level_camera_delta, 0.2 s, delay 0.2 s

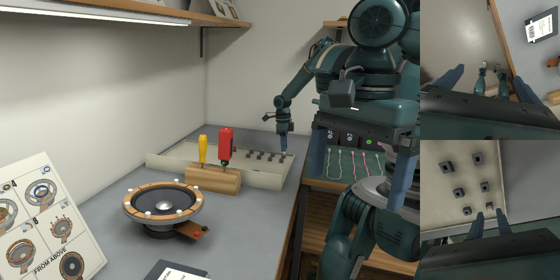R 343 468 1388, 11 99 -4, 34 0 94, 28. L 201 188 412, 0 100 0, -55 0 83, 110. Base. Camera 524, 1 30 95, 100 -2 0

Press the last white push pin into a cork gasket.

R500510501 L500500500 B500500500
